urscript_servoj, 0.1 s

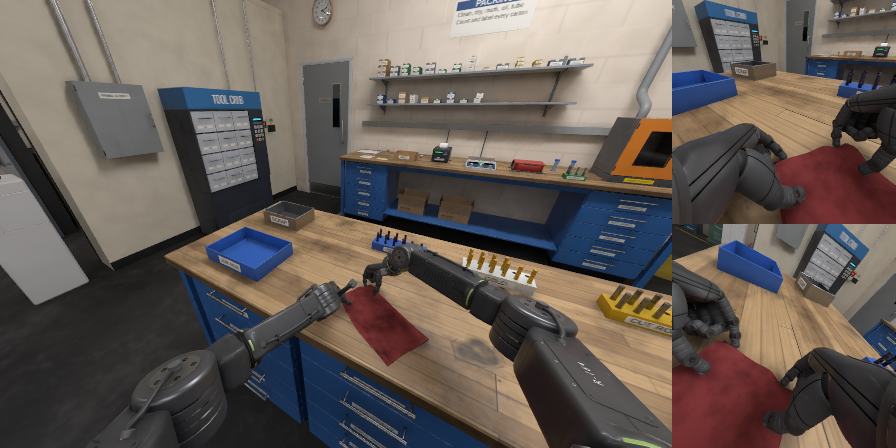R joints 66 43 -69 60 85 -49 0, 663 -285 893, -7 19 -98, 97 24 -2, 22, tips 13 16 105, 13 64 106, 5 37 63, -8 34 56, -18 33 49. L joints 68 -9 -86 48 31 -41 105, 643 -192 892, 13 -62 -78, -97 -23 2, 23, tips 14 -16 105, 13 -67 106, 5 -36 62, -8 -34 55, -18 -33 50. Torso joints 732. Camera 142 -25 1431, 86 -23 -46, -26 -97 0
servoj([1.1488, 0.7542, -1.2048, 1.0556, 1.4777, -0.8551, 0.0006]) # right
rq_move(185) # right
set_thumb([0.013, 0.016, 0.105]) # right
set_index([0.013, 0.064, 0.106]) # right
set_middle([0.005, 0.037, 0.063]) # right
set_ring([-0.008, 0.034, 0.056]) # right
set_little([-0.018, 0.033, 0.049]) # right
servoj([1.1840, -0.1602, -1.4997, 0.8353, 0.5494, -0.7117, 1.8272]) # left
rq_move(183) # left
set_thumb([0.014, -0.016, 0.105]) # left
set_index([0.013, -0.067, 0.106]) # left
set_middle([0.005, -0.036, 0.062]) # left
set_ring([-0.008, -0.034, 0.055]) # left
set_little([-0.018, -0.033, 0.050]) # left
set_torso([0.732])

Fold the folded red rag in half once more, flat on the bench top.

servoj([1.1436, 0.7605, -1.2051, 1.0640, 1.4780, -0.8542, 0.0029]) # right
rq_move(206) # right
set_thumb([0.013, 0.020, 0.105]) # right
set_index([0.013, 0.058, 0.106]) # right
servoj([1.1805, -0.1589, -1.5005, 0.8427, 0.5468, -0.7190, 1.8311]) # left
rq_move(205) # left
set_thumb([0.013, -0.021, 0.105]) # left
set_index([0.013, -0.062, 0.106]) # left
set_middle([0.005, -0.037, 0.062]) # left
set_little([-0.017, -0.033, 0.050]) # left
